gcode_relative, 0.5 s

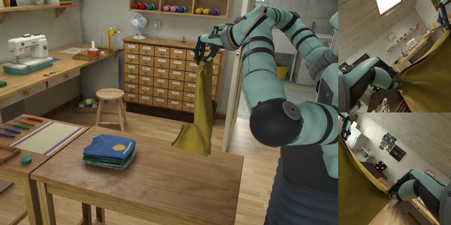R 481 -117 493, 36 27 -89, 88 22 42, 0, tips 8 32 105, 16 39 104, 2 44 106. L 480 124 492, 36 -26 -90, -88 22 -42, 0, tips 13 -30 105, 19 -41 105, 6 -40 107. Base. Camera 326 972 689, 25 -88 -40, -95 -30 5

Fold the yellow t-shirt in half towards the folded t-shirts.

T1 G91 G1 X-22.6 Y0.2 Z-56.5
T2 G91 G1 X-22.1 Y0.9 Z-56.9
